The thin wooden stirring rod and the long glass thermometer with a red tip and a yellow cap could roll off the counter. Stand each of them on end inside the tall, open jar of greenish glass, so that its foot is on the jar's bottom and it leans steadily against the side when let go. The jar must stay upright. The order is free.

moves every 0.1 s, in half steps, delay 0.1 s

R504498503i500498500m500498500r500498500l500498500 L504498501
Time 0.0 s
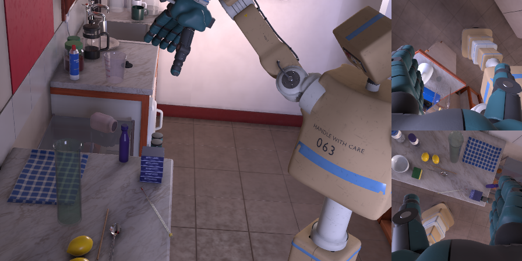C530 R493640609459591493469494595156t500404681i543593684m514593684r486593684l457593684e547615683 L658654481500600500428500569156t500597680i543407683m514407683r486407683l457407683e733593516

Rt500493495i500501498m500501498r500501498l500501498
Rt500507502i500485505m500485505r500485505l500485505
Rt500525509i500485505m500485505r500485505l500485505
R506498501t500525508i500485504m500485504r500485504l500485504
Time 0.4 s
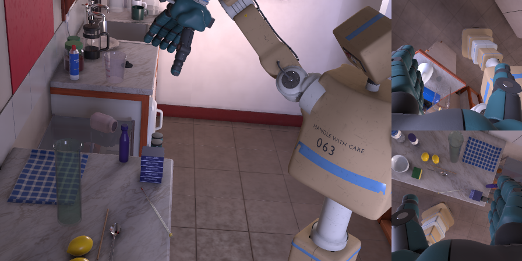C530 R493640609459591493469494595156t500405680i543586685m514586685r486586685l457586685e547615683 L658654481500600500428500570156t500597680i543407683m514407683r486407683l457407683e733593516

Rt500526507i500485503m500485503r500485503l500485503
Rt500526505i500485503m500485503r500485503l500485503
Rt500526503i500485502m500485502r500485502l500485502
Rt500526502i500489501m500489501r500489501l500489501
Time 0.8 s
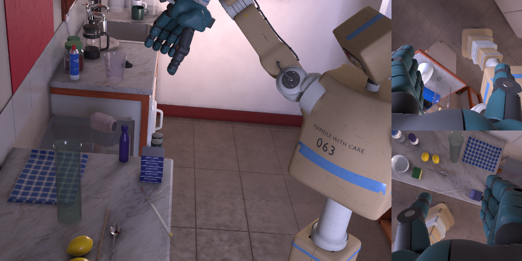C530 R493640609459591493469494595109t500433689i543568690m514568690r486568690l457568690e547615683 L658654481500600500428500570156t500597680i543407683m514407683r486407683l457407683e733593516

Rt500526500i500493500m500493500r500493500l500493500
Rt500526499i500494500m500494500r500494500l500494500
Rt500526497i500494499m500494499r500494499l500494499
Rt500525495i500495499m500495499r500495499l500495499
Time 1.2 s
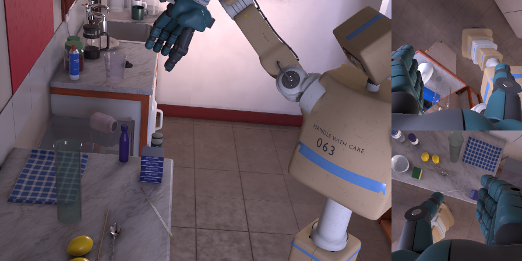C530 R493640609459591493469494595071t500461690i543558690m514558690r486558690l457558690e547615683 L658654481500600500428500570156t500597680i543407683m514407683r486407683l457407683e733593516

Rt500525494i500495499m500495499r500495499l500495499
Rt500523493i500495499m500495499r500495499l500495499
R505496503t500519493i500495499m500495499r500495499l500495499
R507494504t500514493i500495499m500495499r500495499l500495499
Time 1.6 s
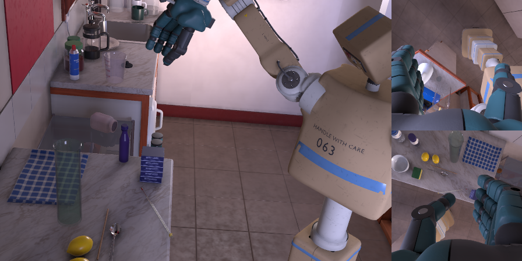C530 R493640609459591493469494595036t500489683i543551689m514551689r486551689l457551689e547615683 L658654481500600500428500570156t500597680i543407683m514407683r486407683l457407683e733593516

R509496504t500511494i500495499m500495499r500495499l500495499
R507496504t500509494i500495499m500495499r500495499l500495499
Rt500508493i500495498m500495498r500495498l500495498
Rt500506493i500496498m500496498r500496498l500496498
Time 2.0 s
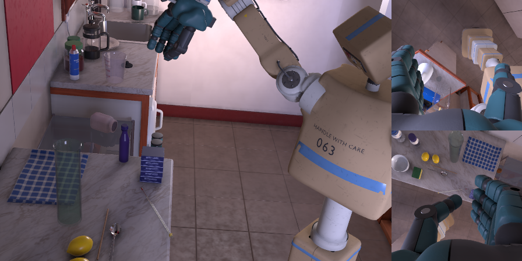C530 R494639609459591493470494595021t500499677i543546688m514546688r486546688l457546688e547616683 L658654481500600500428500570156t500597680i543407683m514407683r486407683l457407683e733593516

Rt500502498i500498499m500498499r500498499l500498499
R501508486494498499500t500502497i500498499m500498499r500498499l500498499
R497520465489496496500t500502497i500498499m500498499r500498499l500498499
R495534448483494492500i500498499m500498499r500498499l500498499
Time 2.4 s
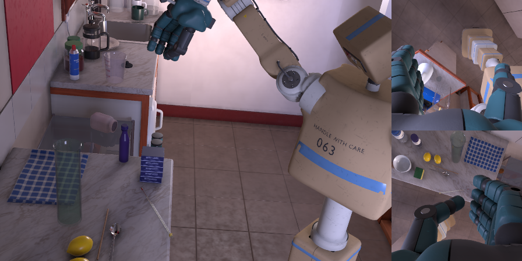C530 R493642605461591489468498595012t500504672i543542686m514542686r486542686l457542686e547615682 L658654481500600500428500570156t500597680i543407683m514407683r486407683l457407683e733593516

R497540436479494492500t500502497i500498499m500498499r500498499l500498499
R497542428477494493500t500502498i500497499m500497499r500497499l500497499
R497542428477494493500
R498538432475494493500i500497499m500497499r500497499l500497499
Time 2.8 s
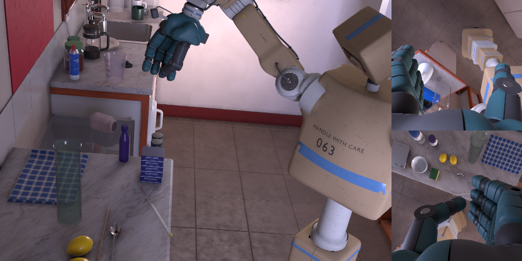C530 R492650592467591475465512593008t500505670i543539685m514539685r486539685l457539685e546615681 L658654481500600500428500569156t500597680i543407683m514407683r486407683l457407683e733593516

R498532440477494493500
R500520461482496496500i500498499m500498499r500498499l500498499
R503506484
hold
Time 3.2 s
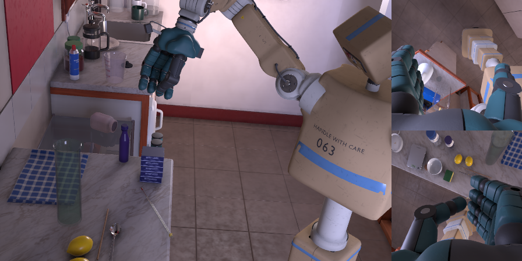C530 R491657581472588463463526589005t500506669i543537684m514537684r486537684l457537684e545614679 L658654480500600500428500570156t500597680i543407683m514407683r486407683l457407683e733593516

L506498501
R505496503500500500500
hold
R505498503
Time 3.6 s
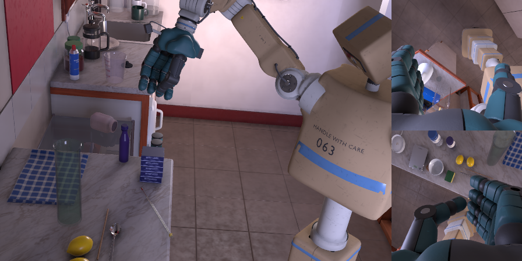C530 R491656581472588462463526589005t500506669i543536684m514536684r486536684l457536684e545614679 L658654481500600500428500570156t500597680i543407683m514407683r486407683l457407683e733593516

R507504497496502497500
R511514488490506490500
R516528473482512478500
R523538460474518468500
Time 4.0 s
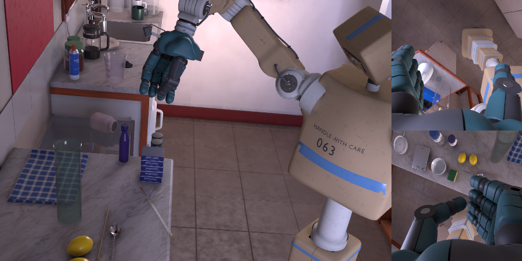C530 R492659578475588459467533589005t500506669i543536684m514536684r486536684l457536684e543616679 L658654481500600500428500570156t500597680i543407683m514407683r486407683l457407683e733593516

R527546448468526457500
R531550441462534445500
R529550439459544434500
R525548440457554424500e471552504
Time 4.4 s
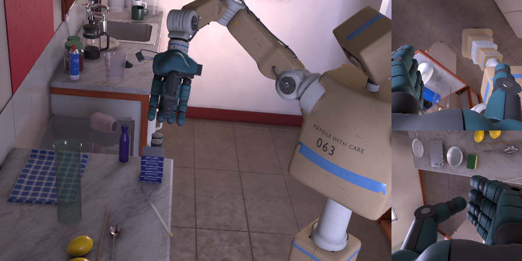C530 R497670566495581441503559581005t500506669i543536684m514536684r486536684l457536684e539620678 L658654480500600500428500569156t500597680i543407683m514407683r486407683l457407683e733593516

R511546445457564413500e476552507
R495546456457572405500e480560510
R475548472458578397500e484568517
R455556493461584394500
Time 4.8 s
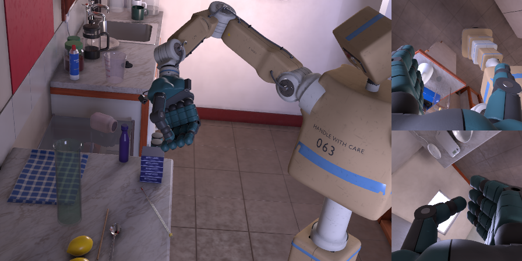C530 R498680553506556417576551541005t500506669i543536684m514536684r486536684l457536684e534632680 L658654481500600500428500570156t500597680i543407683m514407683r486407683l457407683e733593516

R436568515466590391500
R424582539470592391500
R421598563471592394500
R427612585474592401500
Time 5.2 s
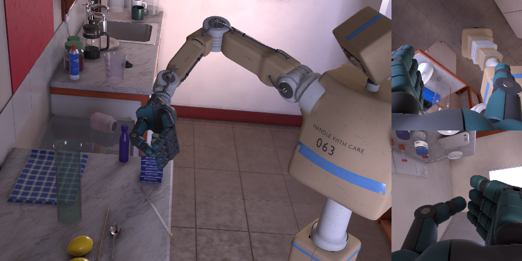C530 R482696557484536408594477474005t500506669i543536684m514536684r486536684l457536684e533647685 L658654481500600500428500570156t500597680i543407683m514407683r486407683l457407683e733593516

R439622604478588408500
R456624613483584417500
R472618615487576428500
R489606610490568441500
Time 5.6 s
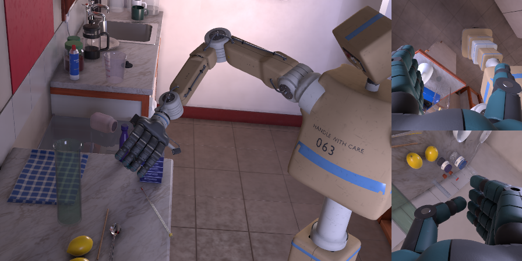C530 R469723578454542422529424442005t500506669i543536684m514536684r486536684l457536684e538659693 L658654481500600500428500570156t500597680i543407683m514407683r486407683l457407683e733593516

R500588598494558452500
R508566579496544462500
R509542555499528475500
R508520530501516488500
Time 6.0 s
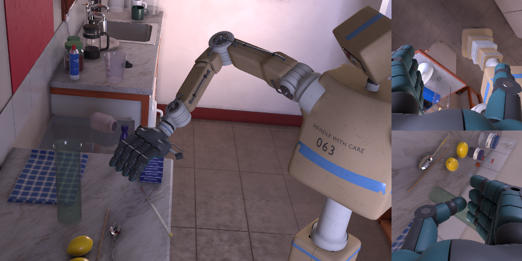C530 R468742597443555439480419445004t500506669i543536684m514536684r486536684l457536684e544664698 L658654481500600500428500570156t500597680i543407683m514407683r486407683l457407683e733593516

hold
hold
hold
hold
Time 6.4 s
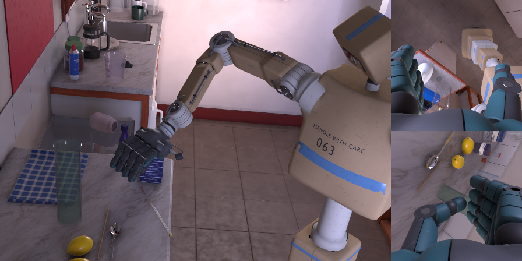C530 R468744599442557442475420446005t500506669i543536684m514536684r486536684l457536684e544664698 L658654481500600500428500570156t500597680i543407683m514407683r486407683l457407683e733593516

hold
R504494503
R504492503
hold
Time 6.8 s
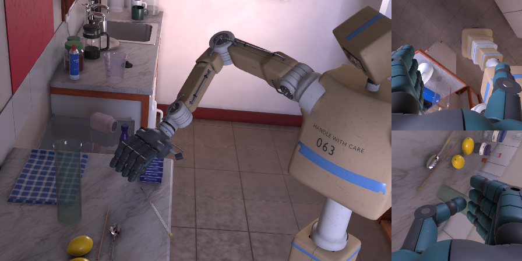C530 R468744599442557442475420446005t500506669i543536684m514536684r486536684l457536684e544664698 L658654481500600500428500570156t500597680i543407683m514407683r486407683l457407683e733593516

hold
hold
R501500506499512496500
R498506512498524491500
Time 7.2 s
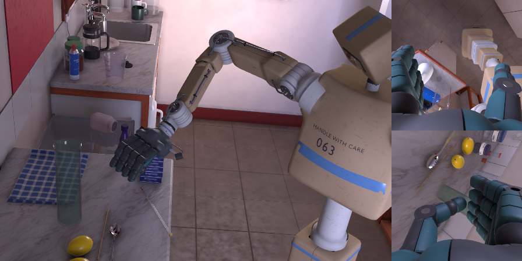C530 R468744599442558442474420446005t500506669i543536684m514536684r486536684l457536684e544663698 L658654481500600500428500569156t500597680i543407683m514407683r486407683l457407683e733593516

R495514513498530489500
R495518515499532487500
R495522515499534485500
R493524513499534485500
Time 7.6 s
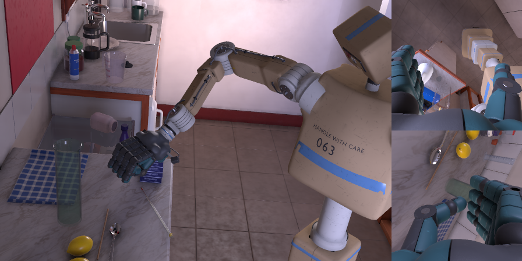C530 R466748603436562456456422455005t500506669i543536684m514536684r486536684l457536684e546674699 L658654481500600500428500570156t500597680i543407683m514407683r486407683l457407683e733593516

R492526509499532484500
R492528509502532482500
R492532509502532482500
R492536509502532482500
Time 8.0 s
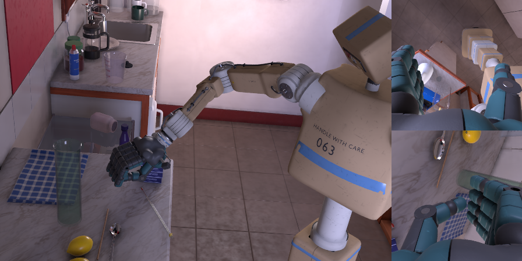C530 R463755605436571472436430469005t500506669i543536684m514536684r486536684l457536684e548692695 L658654481500600500428500570156t500597680i543407683m514407683r486407683l457407683e733593516

R494540507502532480500
R496546507502532480500
R499552506504532480500
R501558504504530480500
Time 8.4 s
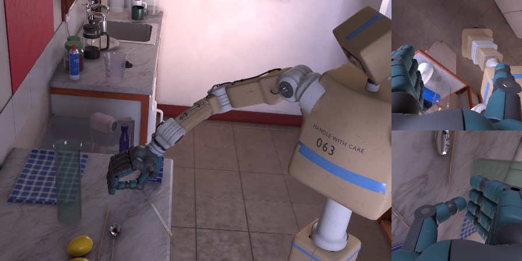C530 R462766607442581488421441485004t500506669i543536684m514536684r486536684l457536684e548708684 L658654481500600500428500569156t500597680i543407683m514407683r486407683l457407683e733593516

R504554503504524482500
R502544502503520486500
R502522500
hold
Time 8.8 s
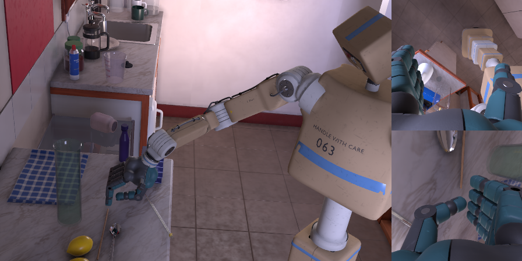C530 R462778607452588498412452498004t500506669i543536684m514536684r486536684l457536684e548720672 L658654481500600500428500569156t500597680i543407683m514407683r486407683l457407683e733593516

hold
R493502486
R479512471
R474522466
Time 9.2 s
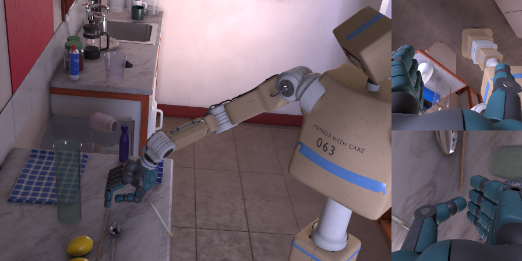C530 R459779605452587499413452498005t500506669i543536684m514536684r486536684l457536684e547724666 L658654481500600500428500570156t500597680i543407683m514407683r486407683l457407683e733593516

R479526471
R488526481
R496524491
R500522500
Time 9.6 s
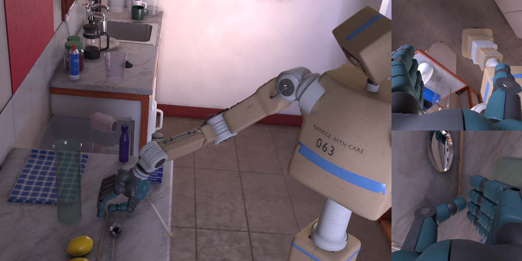C530 R456785600452588499412452498005t500506669i543536684m514536684r486536684l457536684e547727659 L658654480500600500428500569156t500597680i543407683m514407683r486407683l457407683e733593516

R502516502
R502508500
hold
hold
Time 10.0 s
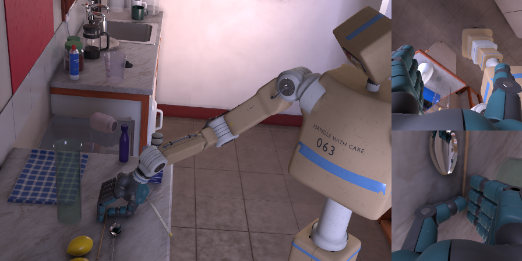C530 R455789600451587499413451498004t500507669i543536684m514536684r486536684l457536684e548729658 L658654481500600500428500570156t500597680i543407683m514407683r486407683l457407683e733593516

hold
Rt500498501
hold
Rt500497502i500496500m500496500r500496500l500496500
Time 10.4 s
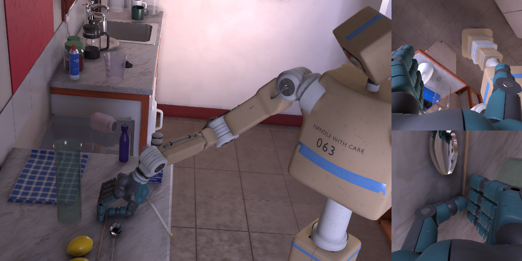C530 R455789600451587499413451498003t500507669i543536684m514536684r486536684l457536684e548729658 L658654481500600500428500569156t500597680i543407683m514407683r486407683l457407683e733593516

Rt500496502i500498501m500498501r500498501l500498501
Ri500498501m500498501r500498501l500498501
Rt500496503i500498501m500498501r500498501l500498501
Rt500496503
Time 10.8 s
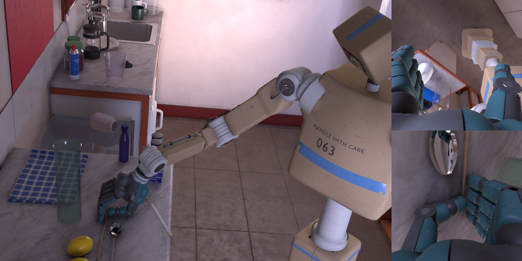C530 R455789600451587499413451498002t500506669i543534684m514534684r486534684l457534684e548729658 L658654481500600500428500569156t500597680i543407683m514407683r486407683l457407683e733593516

Ri500498501m500498501r500498501l500498501
Ri500497501m500497501r500497501l500497501
Ri500497500m500497500r500497500l500497500
Ri500496500m500496500r500496500l500496500
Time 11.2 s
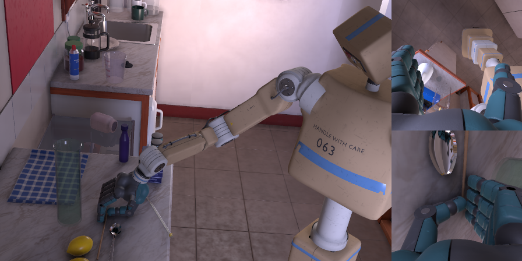C530 R455788600451587499413451498000t500506669i543531685m514531685r486531685l457531685e548729658 L658654481500600500428500570156t500597680i543407683m514407683r486407683l457407683e733593516

Rt500497502i500496499m500496499r500496499l500496499
Ri500496500m500496500r500496500l500496500
Rt500498502i500496500m500496500r500496500l500496500
Ri500496500m500496500r500496500l500496500
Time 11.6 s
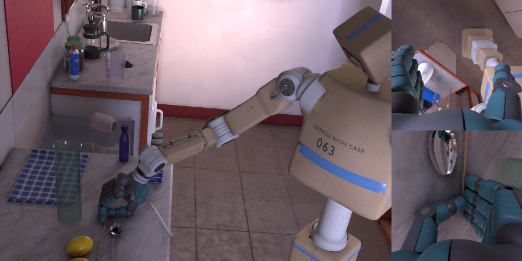C530 R455788600451587499413451498000t500506669i543527685m514527685r486527685l457527685e548729658 L658654481500600500428500570156t500597680i543407683m514407683r486407683l457407683e733593516

Rt500499501i500495499m500495499r500495499l500495499
Ri500496499m500496499r500496499l500496499
Rt500501499i500497499m500497499r500497499l500497499
hold
